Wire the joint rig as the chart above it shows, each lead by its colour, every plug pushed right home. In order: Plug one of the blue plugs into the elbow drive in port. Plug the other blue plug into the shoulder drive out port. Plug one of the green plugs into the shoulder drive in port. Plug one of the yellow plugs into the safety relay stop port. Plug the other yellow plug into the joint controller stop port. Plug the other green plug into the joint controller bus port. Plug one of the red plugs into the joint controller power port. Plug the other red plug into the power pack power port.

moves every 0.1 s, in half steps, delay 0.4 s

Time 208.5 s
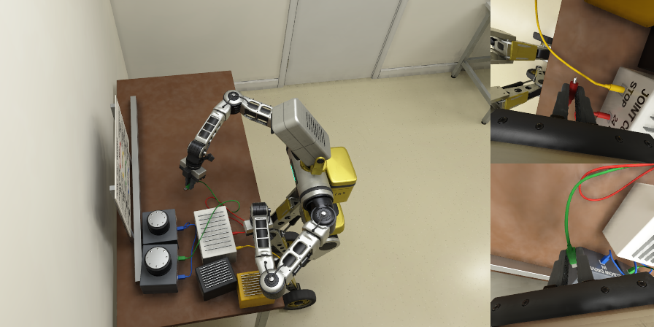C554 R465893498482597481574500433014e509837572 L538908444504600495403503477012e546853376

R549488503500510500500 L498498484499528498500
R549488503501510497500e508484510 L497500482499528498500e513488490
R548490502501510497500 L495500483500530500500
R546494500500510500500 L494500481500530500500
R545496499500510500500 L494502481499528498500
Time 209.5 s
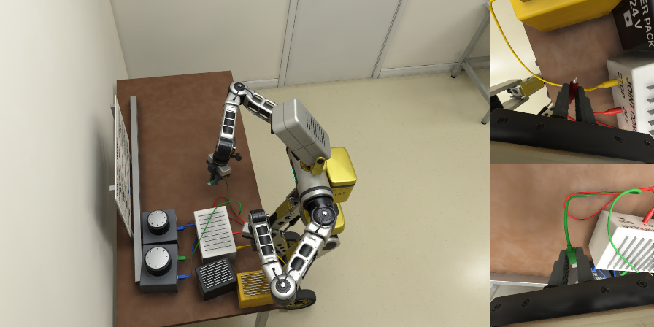C554 R491887500479596484559500419014e514831580 L536906434503600493405505532012e555849369

R543506473502514499500 L487500479498530501500
R542506470502514499500e482486456 L486500478500530500500
R539508469500514500500 L486500478500528500500
R534510468500514500500 L488500477499528498500
R530512468499512498500 L486500478499528498500
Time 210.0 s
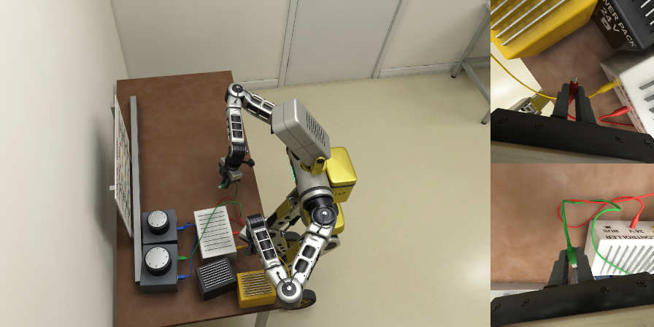C554 R503888495477597487548499412014e512829576 L533906428502600492418506556012e559848366

R524512468499512498500 L486502478499528498500
R517514469500510500500 L486502478500528500500
R515522468500508500500 L484508476500526500500
R516528470500508500500 L482514477498524501500
R514534470498508501500 L479522476497522499500
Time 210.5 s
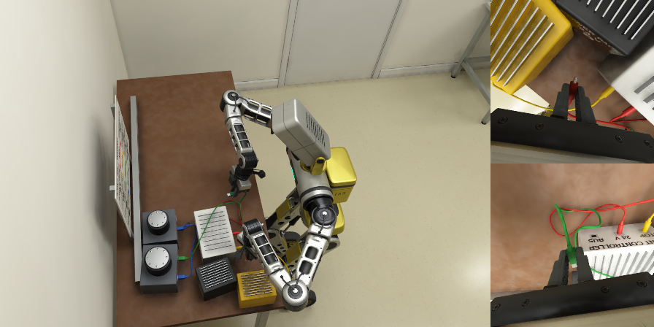C554 R513891487476597490536500407014e507827562 L530907422501600492436507577012e564847364

R511536469498508501500 L479528476497522499500
R511536474500506500500 L478532479500520500500e504500498
R508532477500506500500 L482528482500518500500
R506526482 L486520486498514501500
R504520488500502500500 L490514491498510501500
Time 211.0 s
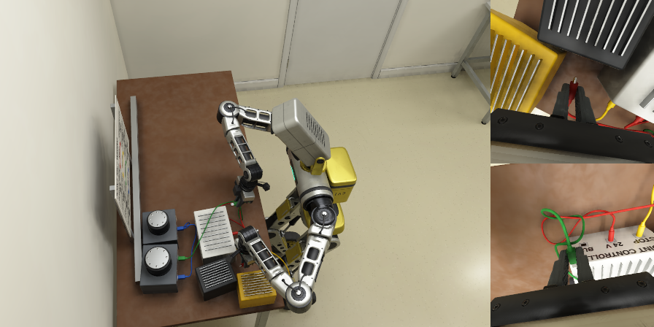C554 R517898478475597492528500404014e504830549 L525911416499600491456508589012e567848363

hold
R499502498 L499502498
hold
hold
hold
